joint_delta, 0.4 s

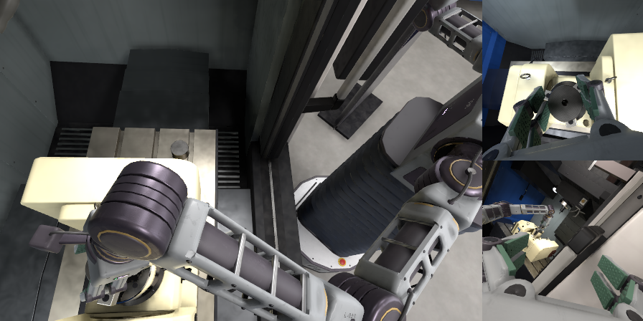R joints 69 30 -10 133 -88 73 -1, 343 -33 626, 27 96 -7, 90 -23 38, 112. L joints 80 90 -44 75 -122 101 37, 430 851 400, 22 45 -86, 90 -44 0, 58. Torso joints 455. Camera 283 745 865, 22 -36 -90, -73 -68 10

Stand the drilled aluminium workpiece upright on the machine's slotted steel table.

R499500502500501500499500 L497497503525511509513490
